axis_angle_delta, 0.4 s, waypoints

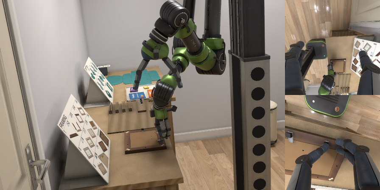R 329 120 848, -3 1 -100, -36 93 2, 15, tips 0 -17 146, 12 16 147, -12 16 147. L 358 497 1192, 2 2 -100, 99 -14 2, 126, tips 0 75 145, 12 -74 147, -12 -74 147. Base. Camera 447 1669 1502, -3 -96 -28, -99 6 -11

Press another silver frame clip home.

right position: 0.1 0.1 -0.5; gripper: 1.5; thumb: 0.0 0.0 0.0; index: 0.0 -0.1 -0.1; middle: 0.0 0.0 0.0
left position: 0.0 0.0 0.0
base: 0.0 0.0 0.0
